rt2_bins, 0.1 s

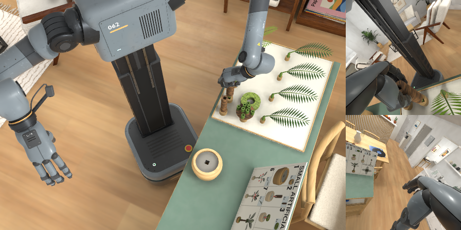R 424 -360 556, 0 0 -100, 100 0 0, 96, tips 17 -13 122, 29 106 123, 6 107 125, -18 107 121. L 237 309 156, 0 1 -100, 58 82 1, 25, tips 17 -25 123, 25 -67 124, 6 -66 124, -13 -42 57. Base. Camera 867 -143 1417, -43 12 -89, 42 90 -8

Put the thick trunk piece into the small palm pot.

0 128 128 128 128 128 128 0 128 128 128 128 128 128 128 128 128 128 128 128 134 131 132 139 125 132 228 128 128 128 128 128 128 128 128 128 128 128 128 128 128 128
